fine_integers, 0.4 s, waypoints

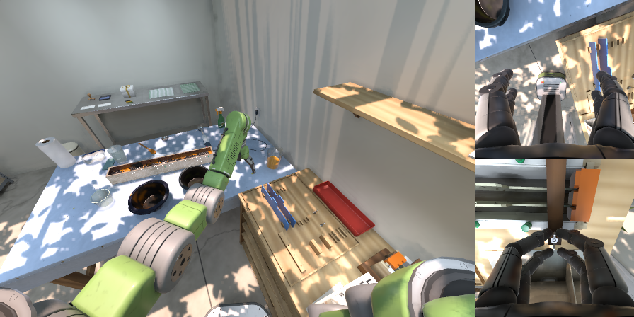R 10 -667 155, 0 -1 -100, -92 -40 1, 5, tips 19 -11 147, 18 10 146, -18 11 147, -18 -10 146. L 635 -38 291, 0 0 -100, 0 -100 0, 126, tips 18 74 147, 18 -74 147, -18 -74 147, -18 74 147. Base. Camera 116 -7 850, 73 -4 -68, -6 -100 0
957,-66710,15509,26184,-17197,47,489,1853,-1110,14669,1842,979,14585,-1842,1112,14675,-1842,-996,14595,63501,-3768,29069,-31401,-3,32,12610,1842,7399,14658,1842,-7408,14653,-1842,-7408,14653,-1842,7407,14654,0,0,0

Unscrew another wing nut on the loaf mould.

964,-66724,15473,26188,-17184,50,2946,1853,-2483,14671,1842,2490,14625,-1842,2464,14673,-1842,-2607,14583,63491,-3795,29076,-31408,-2,14,12610,1842,7402,14657,1842,-7409,14653,-1842,-7409,14653,-1842,7410,14653,-5,-5,1
